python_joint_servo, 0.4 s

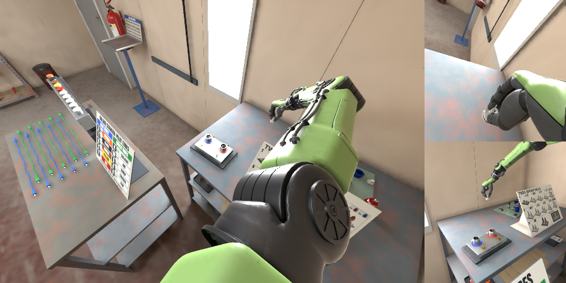R joints -57 86 43 26 115, 243 -784 1045, 0 0 -100, 82 -58 0, 5, tips 16 37 124, 23 57 125, 6 57 125, -11 43 56. Torso joints 887. Base. Head -52 50. Camera 98 -61 1638, 39 -51 -77, -79 -61 0
arm.servo_j([-0.998, 1.507, 0.754, 0.460, 2.013])
arm.gripper.move(0.005)
arm.move_thumb(0.016, 0.037, 0.124)
arm.move_index(0.023, 0.057, 0.125)
arm.move_middle(0.006, 0.057, 0.125)
arm.move_ring(-0.011, 0.043, 0.056)
torso.move(0.887)
base.move(0.000, 0.000, 0.000)
head.move(-0.909, 0.873)

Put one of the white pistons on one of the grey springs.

arm.servo_j([-0.993, 1.500, 0.747, 0.467, 2.006])
arm.gripper.move(0.000)
arm.move_thumb(0.017, 0.045, 0.121)
arm.move_index(0.022, 0.052, 0.123)
arm.move_middle(0.006, 0.054, 0.124)
base.move(0.000, 0.000, 0.080)
